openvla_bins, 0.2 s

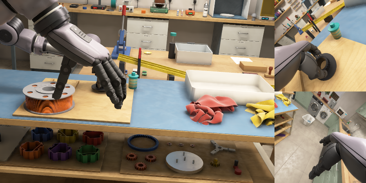R -93 8 644, -6 94 35, 100 7 -1, 96, tips 15 -12 123, 26 105 124, 5 106 125, -16 106 122, -40 102 103. L -159 -39 1554, -6 94 35, -29 32 -90, 48, tips 14 -15 124, 23 -77 125, 5 -77 125, -11 -40 63, -27 -38 56. Base. Camera 557, 6 -94 -35

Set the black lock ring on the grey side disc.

128 128 128 128 128 128 255 128 128 128 128 128 128 128 128 128 128 128 128 128 128 128 128 117 124 128 121 125 87 128 127 128 128 129 128 128 129 128 128 128 127 128 128 127 128 128 128
